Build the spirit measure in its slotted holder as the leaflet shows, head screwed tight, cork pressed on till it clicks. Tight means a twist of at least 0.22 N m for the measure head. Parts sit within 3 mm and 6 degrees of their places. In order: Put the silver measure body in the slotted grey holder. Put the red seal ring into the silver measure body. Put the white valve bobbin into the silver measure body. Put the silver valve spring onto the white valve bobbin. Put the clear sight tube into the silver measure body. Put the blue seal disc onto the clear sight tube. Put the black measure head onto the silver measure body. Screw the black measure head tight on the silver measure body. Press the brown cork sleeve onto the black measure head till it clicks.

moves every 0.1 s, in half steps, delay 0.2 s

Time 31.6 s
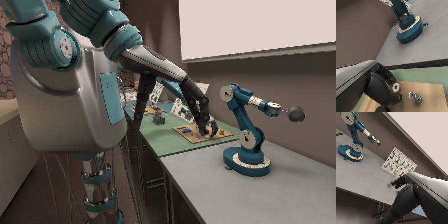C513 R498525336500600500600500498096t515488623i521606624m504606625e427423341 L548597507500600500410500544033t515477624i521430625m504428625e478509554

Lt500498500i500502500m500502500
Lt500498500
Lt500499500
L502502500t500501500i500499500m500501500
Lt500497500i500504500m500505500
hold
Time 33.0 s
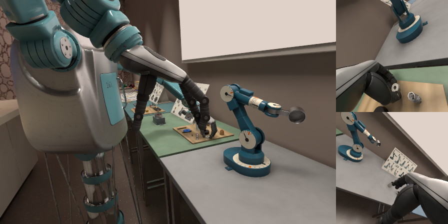C513 R498525336500600500600500498096t515488623i521606624m504606625e427423341 L548598507500600500410500544020t515473624i521436626m504439625e478509553

L500452498t500494499e497468515
L500454500i500503499m500500499
L500466498
Lt500497500
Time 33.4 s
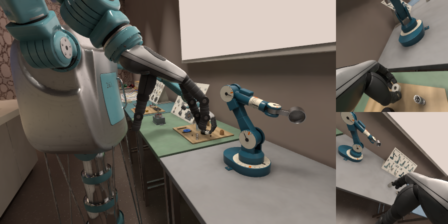C513 R498525336500600500600500498096t515488623i521606624m504606625e427423341 L548590507500600500410500544018t516473624i521438625m504441625e478505556

hold
L500500500
hold
L499498502
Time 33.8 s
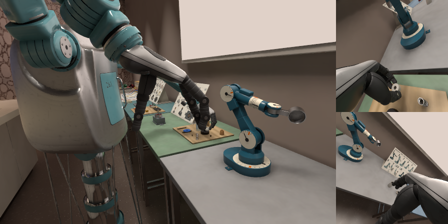C513 R498525336500600500600500498096t515488623i521606624m504606625e427423341 L548585506500600500410500544018t516472624i521438625m504441625e477502557

L490488517500496500500
L475476535500492500500
L459464555500488500500
L451458569500484500500
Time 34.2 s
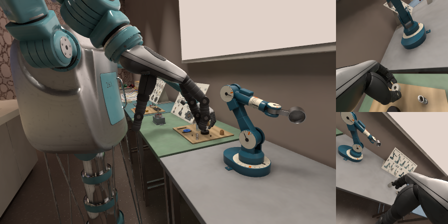C513 R498525336500600500600500498096t515488623i521606624m504606625e427423341 L547584509500600500410500543018t516472624i521438625m504441625e476501559

L447452578498480500500
L443450581498478500500
L442454584500478500500
L442458584500476500500t499496499i500503500m500503499
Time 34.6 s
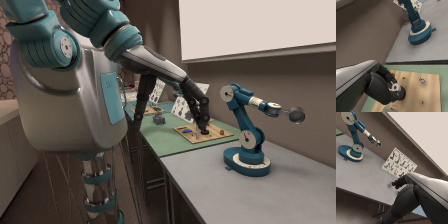C513 R498525336500600500600500498096t515488623i521606624m504606625e427423341 L536574523500600500405501531018t516472624i521438625m504441625e463497570

L440464586500474502500
L438468586500474502500
L436476587500474502500
L434484587500474500500
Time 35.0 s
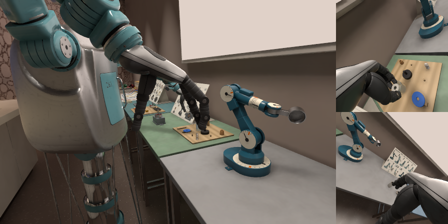C513 R498525336500600500600500498096t515488623i521606624m504606625e427423341 L524566541501600500401501514017t515472624i522438625m504441625e445491579

L435490589500474500500
L435494591500474502500e417480503
L435498591500474502500e421486498
L435500589500474500500
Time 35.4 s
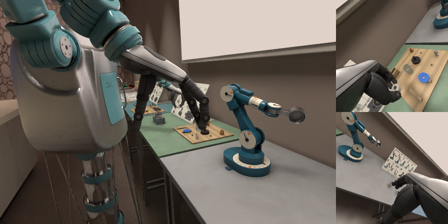C513 R498525336500600500600500498096t515488623i521606624m504606625e427423341 L511563560501600500400501495017t515472624i522438625m504441625e426485582

L435500589500476500500
L435500591500478500500
L438500593500482500500
L435500591500484502500
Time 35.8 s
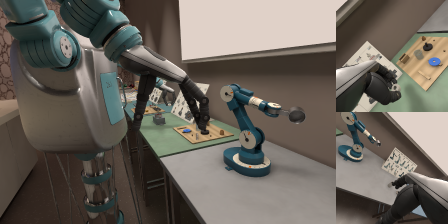C513 R498525336500600500600500498096t515488623i521606624m504606625e427423341 L497562578500600500403500477017t515472624i522438625m504441625e411482581

L437502589500488502500e469476489
L440504584e479474491
L449510572e493482496
L461516554e498496499
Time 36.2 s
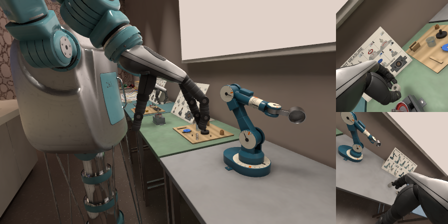C513 R498525336500600500600500498096t515488623i521606624m504606625e427423341 L484563597500600500405500468017t515472624i522438625m504441625e402476578

L479524532
L491526514
L497518503t501496499i499502499m500501500
L500508500
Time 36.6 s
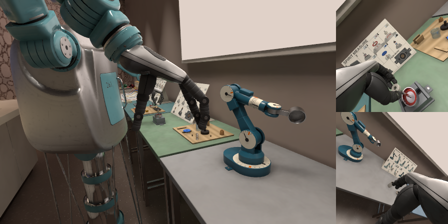C513 R498525336500600500600500498096t515488623i521606624m504606625e427423341 L477567607500600500405500467017t515472624i522438625m504441625e401475578

hold
hold
hold
L497502497
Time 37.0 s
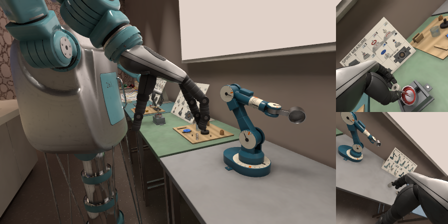C513 R498525336500600500600500498096t515488623i521606624m504606625e427423341 L477568607500600500405500468017t516472624i521438625m504441626e402476578

L495506495
L495508497
L500510498
L500510500
L500510500
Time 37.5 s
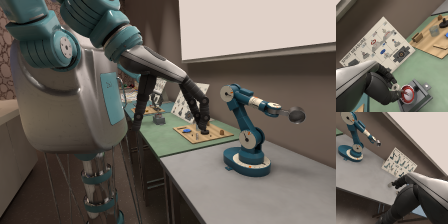C513 R498525336500600500600500498096t515488623i521606624m504606625e427423341 L476569606500600500405500468017t516472624i521438625m504441626e402476578

L500506500t499496499m501502499
hold
hold
L500516500
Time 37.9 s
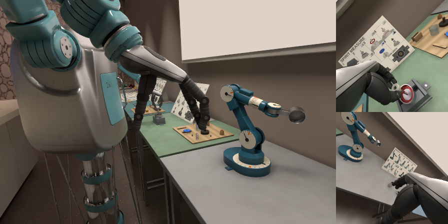C513 R498525336500600500600500498096t515488623i521606624m504606625e427423341 L476571606500600500405500467017t516472624i521438625m504441626e403476579

L498532500
L498540500
L498540500
L500538500
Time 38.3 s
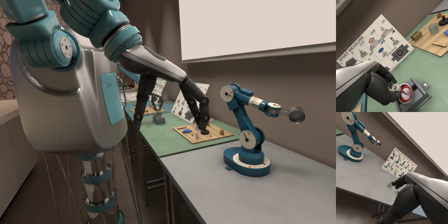C513 R498525336500600500600500498096t515488623i521606624m504606625e427423341 L476574606500600500405500468018t515472624i521438625m504441626e405477579

L500534500t500497500i500502500
L500520500t500499500i500501500m500501500
Lt500501500i500499500m500499500
L498496500t500501500m500498500
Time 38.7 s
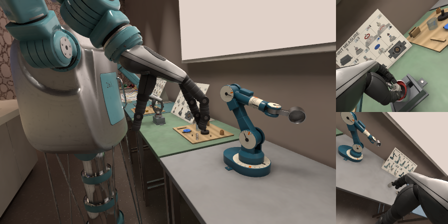C513 R498525336500600500600500498096t515488623i521606624m504606625e427423341 L476582606500600500405500468018t515472624i521438625m504441626e410480581

L500492500t500502500i500498500m500498500
L500476500t500503500i500497500m500497500
L503458495t500506500i500494500m500493500
L509442479t500509500i500490500m500486500e454488488
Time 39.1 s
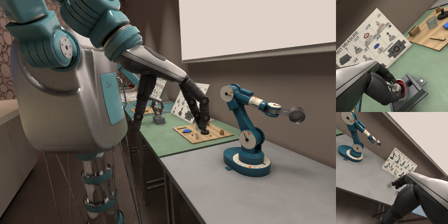C513 R498525336500600500600500498096t515488623i521606624m504606625e427423341 L476582606500600500405500468021t515474624i521436625m504439626e410480581

L519436460t500499500i500499500m500496500
L532452437t500498500i500499500m500498500
L546476415i500501500
L556494407t500499500
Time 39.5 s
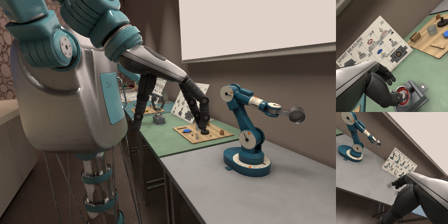C513 R498525336500600500600500498096t515488623i521606624m504606625e427423340 L478571602500600500405500467037t515480624i521429626m504428626e402478579

L559500404
L559502404e538536514
L559502402
L557504400
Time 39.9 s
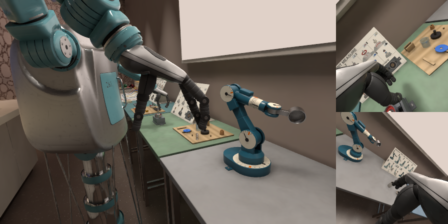C513 R498525336500600500600500498096t515488623i521606624m504606625e427423340 L488569584500600500405500467032t515477624i521430626m504430626e403484579

L555506401
L553506403
L553508403
L555508403
